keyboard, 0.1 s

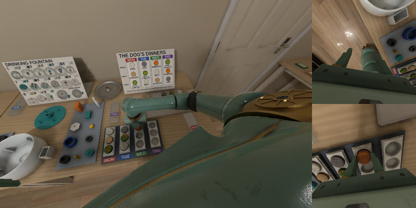R -108 588 269, 0 100 -1, 99 0 16, 40. L -535 477 -40, 0 100 0, 55 0 83, 69. Base. Camera 637, 0 80 60, 100 0 0

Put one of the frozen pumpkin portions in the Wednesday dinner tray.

R> f3 w1 z15
